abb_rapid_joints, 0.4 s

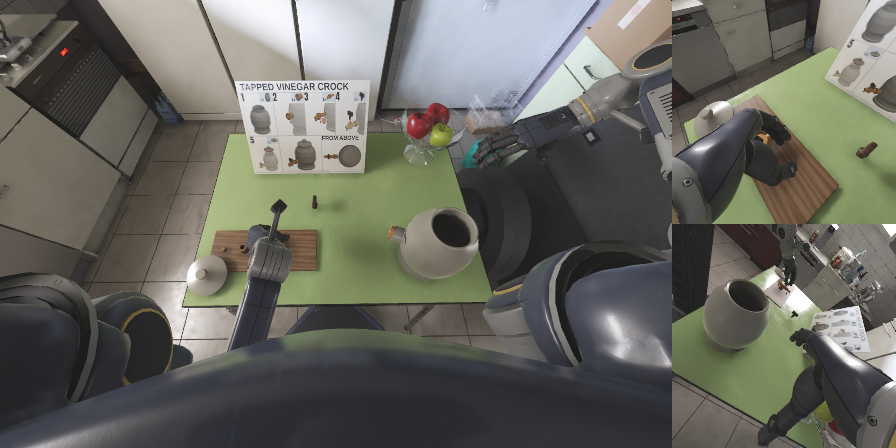R joints 71 86 -83 55 119 -102 -102, 440 -450 262, 1 0 -100, -1 100 0, 96, tips 15 -29 113, 21 123 113, 4 124 114, -12 124 111, -29 119 90. L joints 14 -25 -36 124 -42 -74 97, 361 144 104, 41 -31 -86, -38 -91 15, 33, tips 15 -23 124, 24 -71 125, 6 -71 126, -10 -40 66, -21 -40 60. Torso joints 612. Base. Camera 94 -6 692, 44 -2 -90, -6 -100 0
T_ROB_R: MoveAbsJ [70.6,86.1,-83.2,55.0,119.4,-102.3,-101.6], vmax, fine, tool0;
T_ROB_R: g_MoveTo 96.0;
T_ROB_R: Set_thumb [14.9,-29.2,113.1];
T_ROB_R: Set_index [21.3,122.7,112.7];
T_ROB_R: Set_middle [4.3,123.7,114.3];
T_ROB_R: Set_ring [-12.3,123.8,110.6];
T_ROB_R: Set_little [-29.0,119.5,90.0];
T_ROB_L: MoveAbsJ [13.6,-25.0,-36.1,123.5,-42.5,-74.0,97.0], vmax, fine, tool0;
T_ROB_L: g_MoveTo 33.3;
T_ROB_L: Set_thumb [14.5,-22.7,124.2];
T_ROB_L: Set_index [23.9,-71.1,125.3];
T_ROB_L: Set_middle [6.5,-70.9,125.5];
T_ROB_L: Set_ring [-10.2,-40.3,66.1];
T_ROB_L: Set_little [-21.4,-39.5,59.5];
Set_torso [612.2];
Set_base [0.0,0.0,0.0];

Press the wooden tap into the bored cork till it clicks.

T_ROB_R: Set_thumb [14.8,-29.4,113.0];
T_ROB_R: Set_middle [4.3,124.0,113.9];
T_ROB_R: Set_ring [-12.4,123.8,110.6];
T_ROB_R: Set_little [-29.2,120.1,89.3];
T_ROB_L: MoveAbsJ [18.6,-18.5,-40.5,116.6,-50.1,-86.8,105.7], vmax, fine, tool0;
T_ROB_L: g_MoveTo 36.1;
T_ROB_L: Set_thumb [15.0,-21.1,124.2];
T_ROB_L: Set_index [23.9,-71.8,125.3];
T_ROB_L: Set_middle [6.5,-72.4,125.5];
T_ROB_L: Set_ring [-10.2,-40.4,65.4];
T_ROB_L: Set_little [-21.2,-39.5,59.6];
Set_base [0.0,0.1,0.0];
